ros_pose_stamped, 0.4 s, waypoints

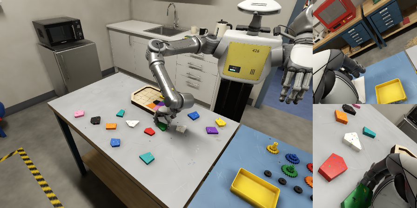R 575 -341 869, 0 -2 -100, -21 -98 2, 55, tips 13 16 134, 25 87 135, 7 87 135, -11 44 68. L 616 118 1239, 0 0 -100, -100 0 0, 104, tips 9 10 133, 25 -112 135, 7 -113 135, -11 -113 131. Base. Camera 1261 -58 1543, -74 -34 -58, -42 91 0
right_pose: {position: {x: 0.5747, y: -0.3407, z: 0.8687}, orientation: {x: 0.994, y: -0.105, z: -0.001, w: 0.010}}
right_gripper: {position: 0.0547}
right_thumb: {thumb_x: 0.0130, thumb_y: 0.0162, thumb_z: 0.1338}
right_index: {index_x: 0.0254, index_y: 0.0873, index_z: 0.1352}
right_middle: {middle_x: 0.0067, middle_y: 0.0869, middle_z: 0.1352}
right_ring: {ring_x: -0.0108, ring_y: 0.0438, ring_z: 0.0680}
left_pose: {position: {x: 0.6159, y: 0.1178, z: 1.2395}, orientation: {x: 0.707, y: -0.707, z: -0.001, w: 0.001}}
left_gripper: {position: 0.1037}
left_thumb: {thumb_x: 0.0088, thumb_y: 0.0099, thumb_z: 0.1331}
left_index: {index_x: 0.0249, index_y: -0.1124, index_z: 0.1349}
left_middle: {middle_x: 0.0065, middle_y: -0.1126, middle_z: 0.1353}
left_ring: {ring_x: -0.0113, ring_y: -0.1132, ring_z: 0.1313}
base: {forward: 0.0000, left: 0.0000, turn_left: 0.000}

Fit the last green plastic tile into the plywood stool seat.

right_pose: {position: {x: 0.5744, y: -0.3416, z: 0.8797}, orientation: {x: 0.995, y: -0.103, z: -0.001, w: 0.010}}
right_gripper: {position: 0.0399}
right_thumb: {thumb_x: 0.0139, thumb_y: 0.0305, thumb_z: 0.1319}
right_index: {index_x: 0.0254, index_y: 0.0793, index_z: 0.1342}
right_middle: {middle_x: 0.0068, middle_y: 0.0790, middle_z: 0.1331}
right_ring: {ring_x: -0.0108, ring_y: 0.0448, ring_z: 0.0630}
left_pose: {position: {x: 0.6160, y: 0.1178, z: 1.2395}, orientation: {x: 0.707, y: -0.707, z: -0.001, w: 0.000}}
